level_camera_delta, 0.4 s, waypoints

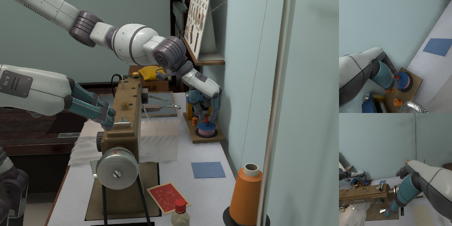R -186 240 537, 14 71 69, 98 0 -20, 119, tips 21 -14 152, 30 130 154, 6 130 155. L 122 466 994, 12 98 12, -92 7 39, 4, tips 20 -39 153, 24 -71 155, 9 -56 81. Base. Camera 547, -1 41 91, 100 2 0

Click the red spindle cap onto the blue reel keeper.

R501501500t500500500i500500500m500500500 L500510501500500500496t503483495i503516494m500500499 B500500500
